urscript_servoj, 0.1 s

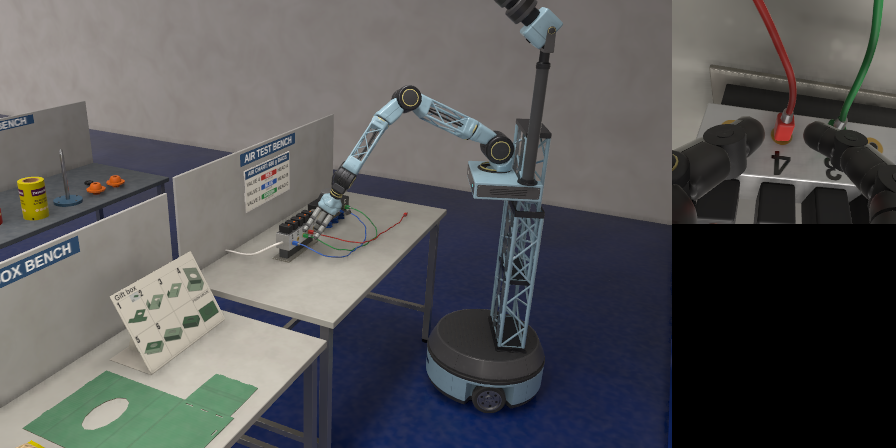R joints -7 59 23 86 -73 33 1, 878 261 124, 43 -10 -90, 22 98 0, 28, tips 0 -27 176, 30 119 162, 0 25 178, -30 122 159. Torso joints 679. Base. Camera 537 3015 1247, 9 -92 -37, -99 -10 2
servoj([-0.1272, 1.0265, 0.4046, 1.5041, -1.2696, 0.5836, 0.0116])
rq_move(208)
set_thumb([0.000, -0.027, 0.176])
set_index([0.030, 0.119, 0.162])
set_middle([0.000, 0.025, 0.178])
set_ring([-0.030, 0.122, 0.159])
set_torso([0.679])
set_base([0.000, 0.000, 0.0000])

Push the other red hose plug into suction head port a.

servoj([-0.1489, 0.9515, 0.3545, 1.6285, -1.2943, 0.5606, 0.1586])
set_thumb([0.000, -0.026, 0.176])
set_index([0.030, 0.124, 0.158])
set_ring([-0.030, 0.126, 0.155])
